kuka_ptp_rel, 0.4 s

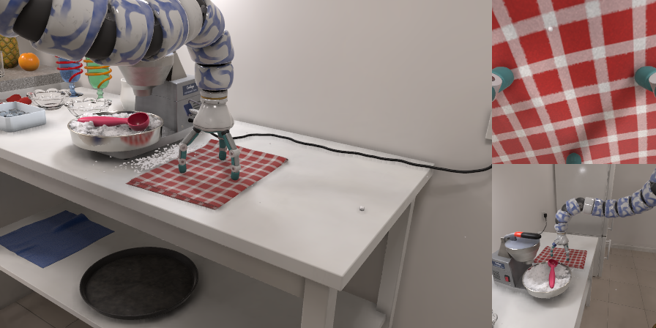R joints -14 4 23 21 45 -33 51, 650 -290 16, 0 0 -100, 76 -65 0, 125, tips 0 -71 146, 62 35 146, -61 35 146. Torso joints 834. Camera -137 -893 406, 78 51 -36, 56 -83 3

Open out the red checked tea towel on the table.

PTP_REL {A1 0.64, A2 -0.06, A3 1.55, A4 -0.67, A5 2.79, A6 0.59, A7 -14.96}
GRIP(125.0)
